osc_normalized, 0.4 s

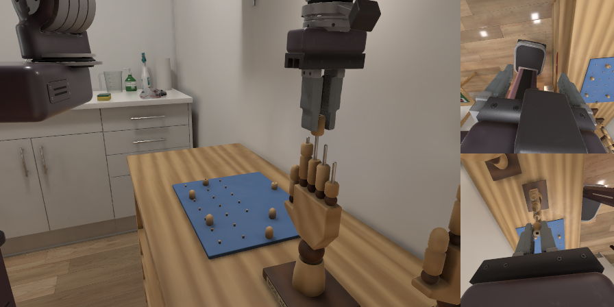R -128 -610 301, 0 1 -100, -25 97 1, 18. L 346 -48 276, 0 0 -100, 0 -100 0, 94. Base. Camera -555 -450 394, 95 -7 -31, -8 -100 0

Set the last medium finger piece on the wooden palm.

[-0.003, -0.001, -0.012, 0.000, 0.000, 0.000, 0.99, 0.000, 0.000, 0.000, 0.000, 0.000, 0.000, -1.00, 0.000, 0.000, 0.000]
